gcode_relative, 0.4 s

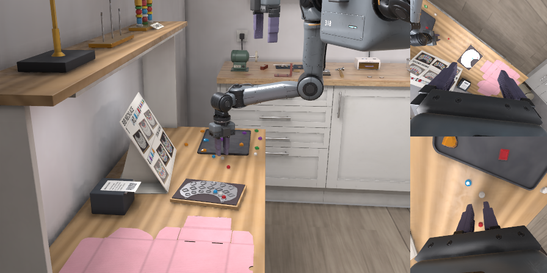R 334 -397 43, 0 1 -100, -99 -11 0, 24. L 315 -57 539, 0 0 -100, 0 100 0, 94. Base. Camera 917 1258 709, -28 -90 -32, -95 30 -1

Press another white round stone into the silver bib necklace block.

T1 G91 G1 X-6.1 Y-19.1 Z-7.1 A0.1 B-0.5 C-0.4 S23.5
